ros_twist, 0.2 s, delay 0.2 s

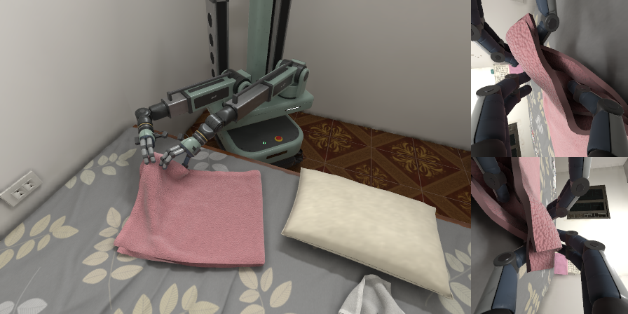R 412 -666 127, 99 -7 -15, 15 -1 99, 12, tips 0 -15 146, 12 13 147, -12 14 146. L 438 -608 96, 31 -87 -39, -13 36 -92, 55, tips 0 37 145, 12 -35 147, -12 -36 147. Camera 1068 -612 775, -63 28 -73, 39 92 1

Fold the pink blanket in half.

right_twist: {linear: {x: 0.001, y: 0.007, z: 0.061}, angular: {x: 0.00, y: -0.06, z: 0.00}}
right_gripper: {position: 0.009}
right_thumb: {thumb_x: 0.000, thumb_y: 0.000, thumb_z: 0.000}
right_index: {index_x: 0.000, index_y: 0.000, index_z: 0.000}
right_middle: {middle_x: 0.000, middle_y: 0.000, middle_z: 0.000}
left_twist: {linear: {x: 0.003, y: -0.001, z: -0.012}, angular: {x: 0.00, y: 0.00, z: 0.00}}
left_gripper: {position: 0.056}
left_thumb: {thumb_x: 0.000, thumb_y: 0.000, thumb_z: 0.000}
left_index: {index_x: 0.000, index_y: 0.000, index_z: 0.000}
left_middle: {middle_x: 0.000, middle_y: 0.000, middle_z: 0.000}
